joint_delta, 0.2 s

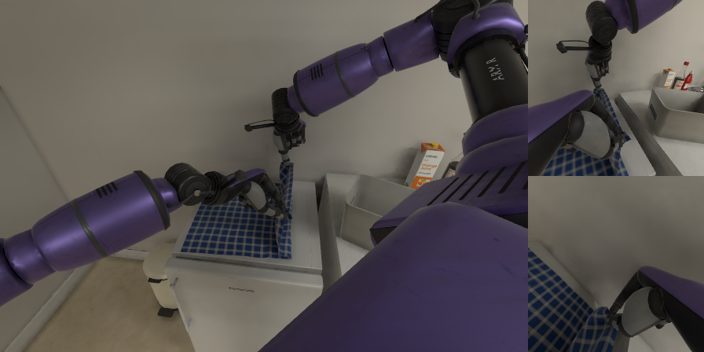R joints -44 130 22 101 68 -60 89, 771 -702 182, -11 -16 -98, 76 -64 2, 0, tips 27 68 217, 29 93 218, 11 79 110, -17 75 98, -38 73 89. L joints 76 -6 -87 81 -103 38 -130, 532 -456 184, -47 -46 -75, -66 75 -4, 0, tips 27 -76 214, 28 -101 219, 12 -79 109, -18 -75 98, -39 -73 89. Torso joints 523. Head -38 34. Camera 113 -55 728, 65 -51 -57, -61 -79 1

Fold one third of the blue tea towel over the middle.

R479514509493492510512500t502528489i505476489m500500500r500501500l501500501 L484518501496529480477500t502481492i505530488m500500500r499500500l501500500 T499 E500499
